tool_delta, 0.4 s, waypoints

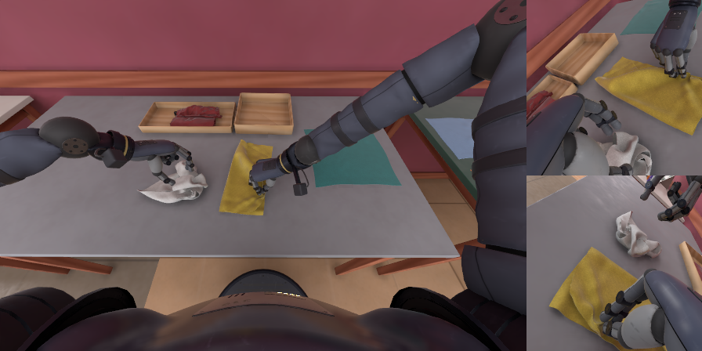R -8 497 297, -8 100 1, -99 -8 10, 0, tips 14 40 125, 24 50 126, 6 52 126, -10 43 56, -22 42 51. L -236 403 293, 18 98 -11, -59 2 -81, 44, tips 15 -17 124, 23 -77 125, 7 -77 125, -10 -40 66, -21 -39 59. Base. Head 0 54. Camera 521, 0 81 58, 100 0 0

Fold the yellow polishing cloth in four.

R500500501504500500528t501486499i499518500m500517499r500498510l501497508 L500500500500500500501t500500500i500500500m500500500r500500500l501500500 B500500500
